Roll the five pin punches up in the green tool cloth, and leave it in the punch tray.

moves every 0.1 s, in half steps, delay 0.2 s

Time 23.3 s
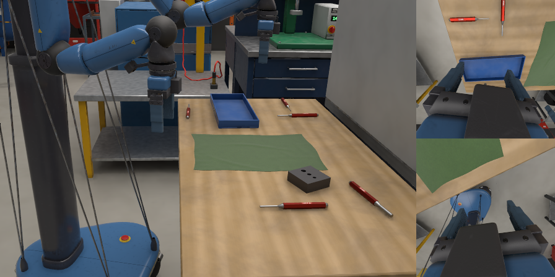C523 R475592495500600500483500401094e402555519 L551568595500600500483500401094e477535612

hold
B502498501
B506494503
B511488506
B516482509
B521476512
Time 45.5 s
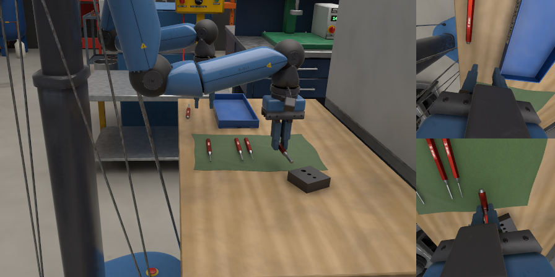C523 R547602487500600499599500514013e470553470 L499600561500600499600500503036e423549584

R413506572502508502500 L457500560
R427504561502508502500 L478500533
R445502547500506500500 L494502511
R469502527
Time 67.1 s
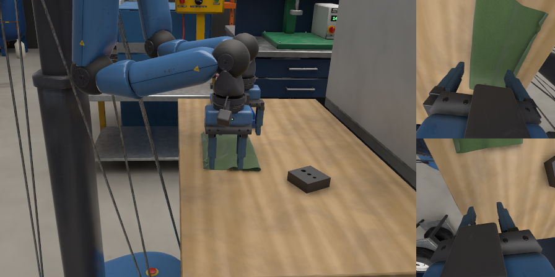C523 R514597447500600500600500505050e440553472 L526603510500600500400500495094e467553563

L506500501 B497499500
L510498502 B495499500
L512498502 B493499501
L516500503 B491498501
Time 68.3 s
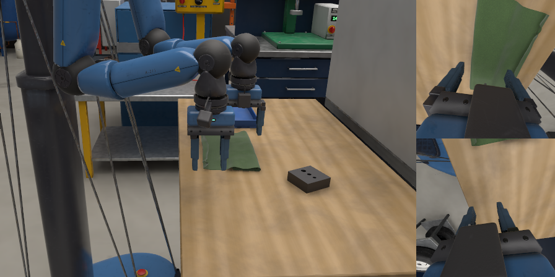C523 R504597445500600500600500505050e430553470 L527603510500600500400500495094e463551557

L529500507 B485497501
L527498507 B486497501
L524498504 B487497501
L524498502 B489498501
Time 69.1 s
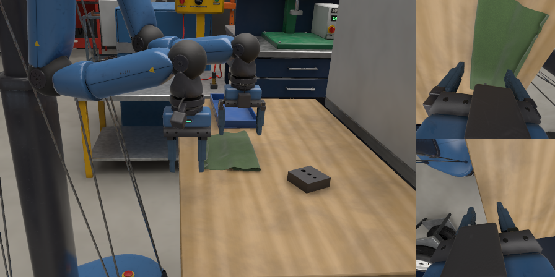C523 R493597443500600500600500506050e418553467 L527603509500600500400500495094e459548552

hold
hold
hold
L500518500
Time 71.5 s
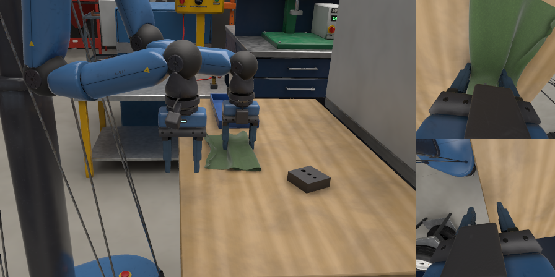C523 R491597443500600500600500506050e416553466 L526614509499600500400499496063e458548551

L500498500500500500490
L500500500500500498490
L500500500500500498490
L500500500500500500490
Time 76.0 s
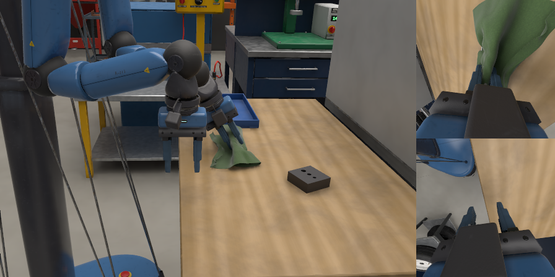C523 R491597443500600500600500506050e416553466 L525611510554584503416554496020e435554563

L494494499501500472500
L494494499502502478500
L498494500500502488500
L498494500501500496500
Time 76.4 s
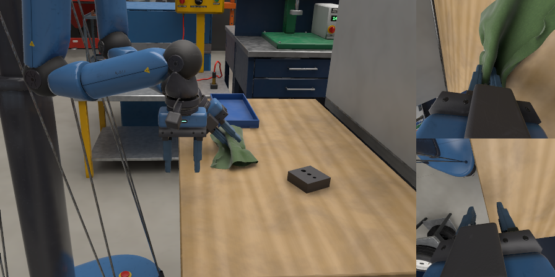C523 R491597443500600500600500506050e416553466 L524610510573569503431573496019e430555567

hold
L500496498500500498500
hold
L498498500
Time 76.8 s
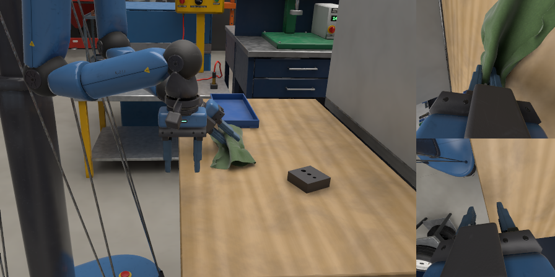C523 R491597443500600500600500506050e416553466 L524610510576565503435576497019e430555568

L498494502
L498480502
L500464502
L500454500
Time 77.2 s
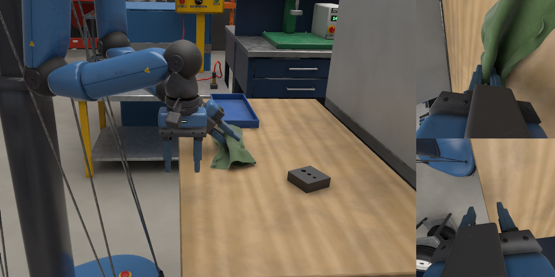C523 R491597443500600500600500506050e416553466 L524609509576564503436577497019e430555568

L498450500
L498442500
L500434502
L506434513
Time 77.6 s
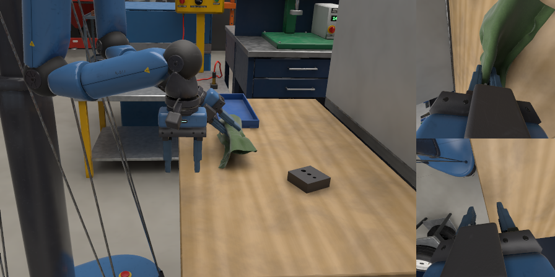C523 R491597443500600500600500506050e416553466 L524601510576565503436576497018e429555570

L513440531500498498500
L521462556
L529482580
L535492591500498498500
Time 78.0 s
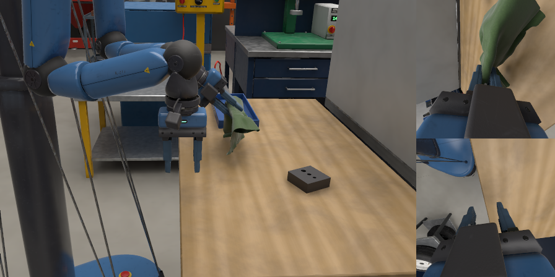C523 R491597443500600500600500506050e416553466 L525587513576564503436576497018e427555571

L535496591500496498500
L535498591
L535498591
L535496589502498498500
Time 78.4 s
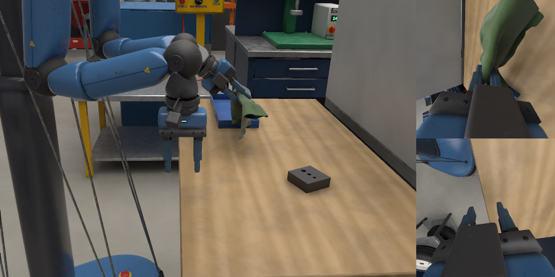C523 R491597443500600500600500506050e416553466 L533585532576564504436576496018e422554574

L535496589502496500500
L535496591
L535496591500498498500
L532496585
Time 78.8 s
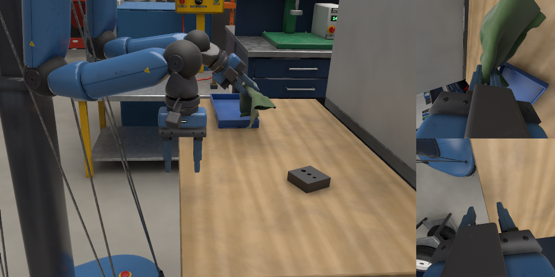C523 R491597443500600500600500506050e416553466 L541586552576565505435576495018e420554572

L528496574500498498500
L522496559
L517496543502498500500
L508496524
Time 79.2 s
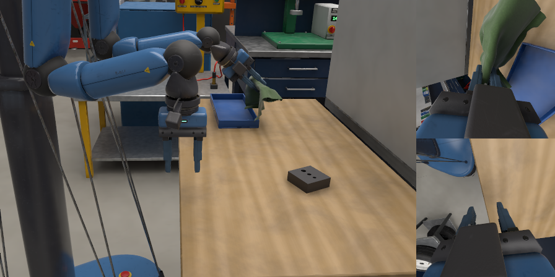C523 R491597443500600500600500506050e416553466 L549585571576564506436577494018e424555569

hold
hold
hold
hold
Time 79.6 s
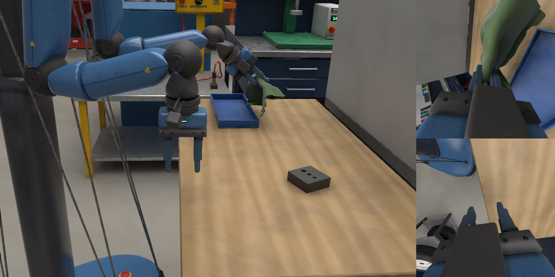C523 R491597443500600500600500506050e416553466 L551586577576565507436576494018e427555569

hold
L498496498
hold
hold
hold
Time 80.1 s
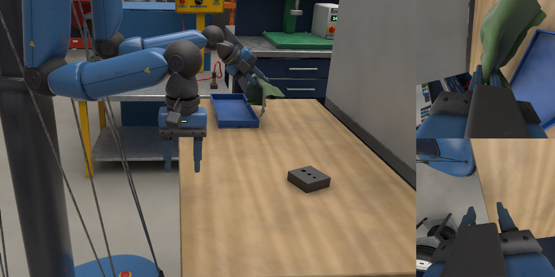C523 R491597443500600500600500506050e416553466 L551585577576565507436576494018e427555569

L495502517
L492510537
L489516553
L486518558
L474522546
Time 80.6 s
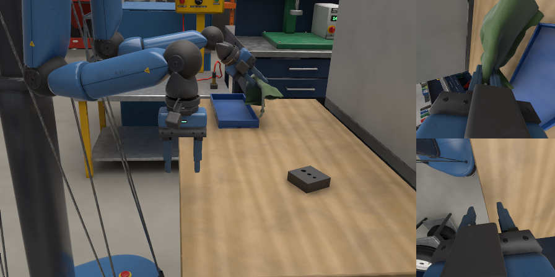C523 R491597443500600500600500506050e416553466 L550587581576565507436576494018e426555569

L459524527
L448520509
L441514498
L438510493
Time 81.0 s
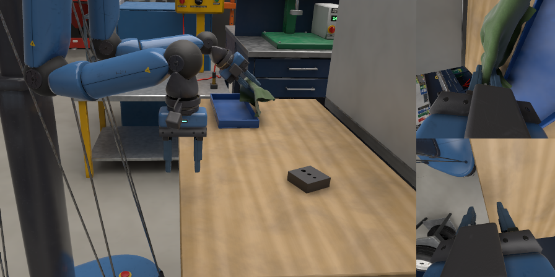C523 R491597443500600500600500506050e416553466 L545593591576565507436576494018e422554568

L438508493
L446516495499500504500
L456524495498500512500
L464532496499500518500
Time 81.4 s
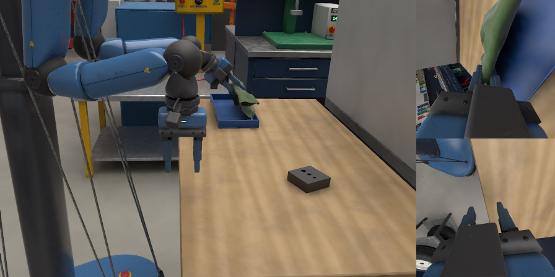C523 R491597443500600500600500506050e416553466 L532596590576565507436576494018e410553564

L468536497499500520500
L478530498498500522500
L486520500498500524500
L492514499498500522500
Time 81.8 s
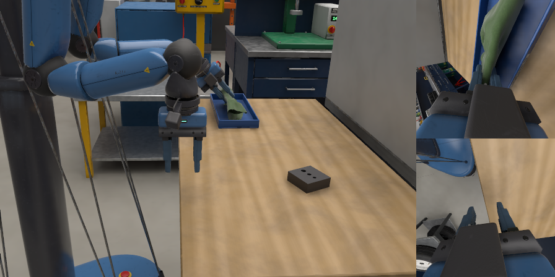C523 R491597443500600500600500506050e416553466 L523603589568574506427568493018e407552563

L494512499499500518500
L494508499500500514500
L496504499498500512500
hold
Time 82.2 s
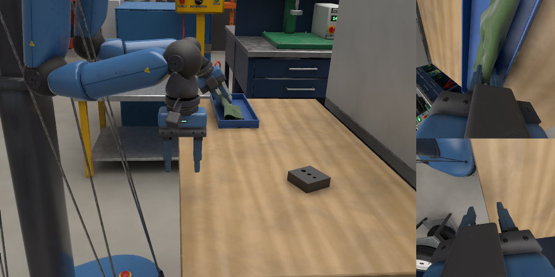C523 R491597443500600500600500506050e416553466 L521608589554584505417555493018e412553565

hold
hold
hold
L502500500500500500516
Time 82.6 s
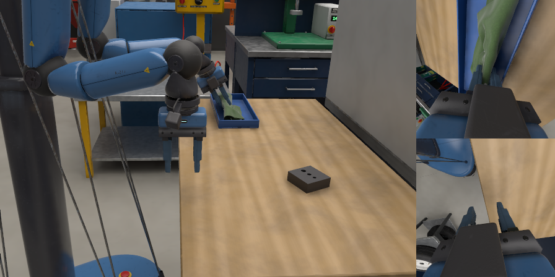C523 R491597443500600500600500506050e416553466 L521608589550587504414550492018e414553565

L506498501500500500528
L510494500
L514492500500500500540
L514492502500500500531
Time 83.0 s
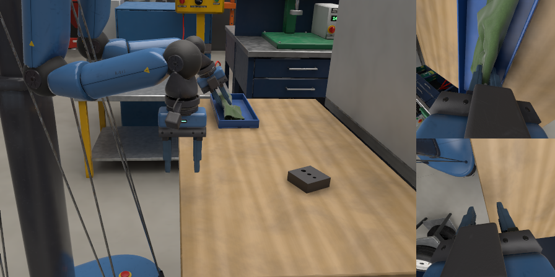C523 R491597443500600500600500506050e416553466 L521608589550587504414550492018e415554565

L514492502
L512494500
L506492499
L492476499
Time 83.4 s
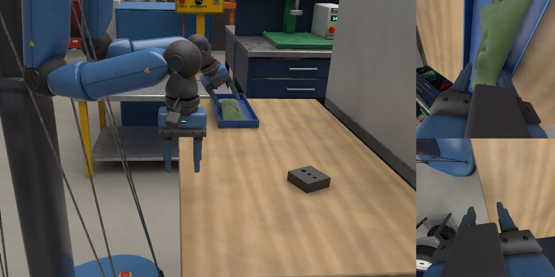C523 R491597443500600500600500506050e416553466 L524607589550587504414550492060e418554566

L482456499
L482440499
L488430498
L494436499
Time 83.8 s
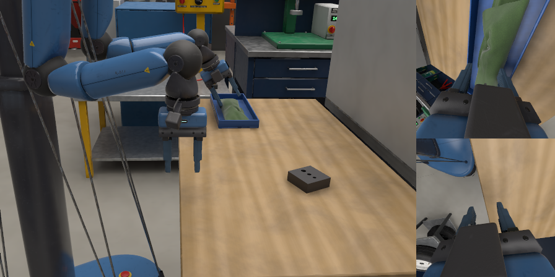C523 R491597443500600500600500506050e416553466 L523601589550587504414550492060e417554566

L498450500
L500472500
hold
hold
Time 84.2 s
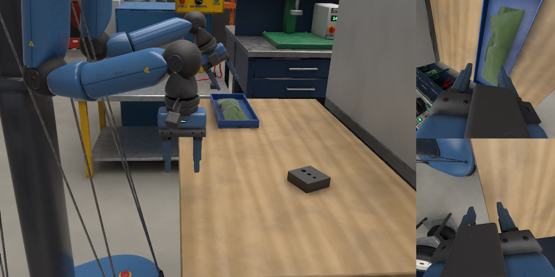C523 R491597443500600500600500506050e416553466 L521588589550586504414550492060e417554566

hold
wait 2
L502500502
hold
L502500500
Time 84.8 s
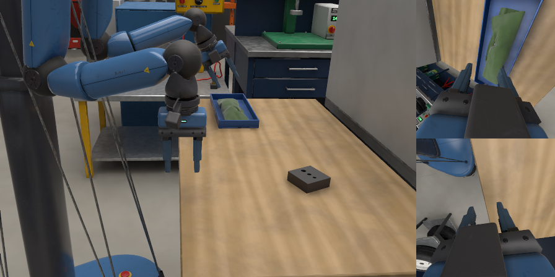C523 R491597443500600500600500506050e416553466 L522587589550587504414550492060e417554566

hold
hold
hold
hold
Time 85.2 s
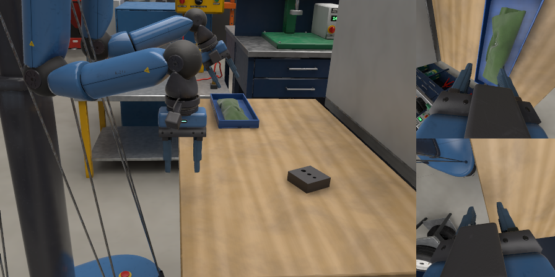C523 R491597443500600500600500506050e416553466 L522587589550587504414550492060e417554566

hold
hold
hold
hold
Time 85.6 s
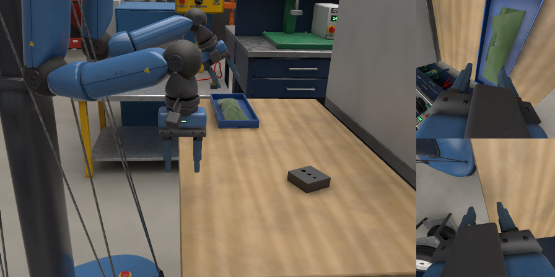C523 R491597443500600500600500506050e416553466 L522587589550587504414550492060e417554566

hold
hold
hold
hold
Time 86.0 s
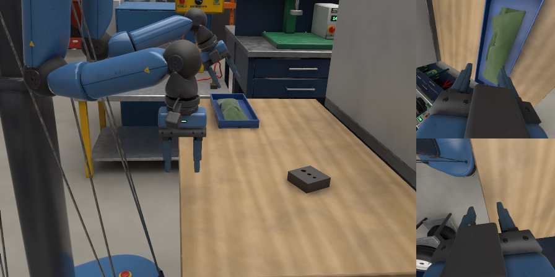C523 R491597443500600500600500506050e416553466 L522587589550587504414550492060e417554566

done
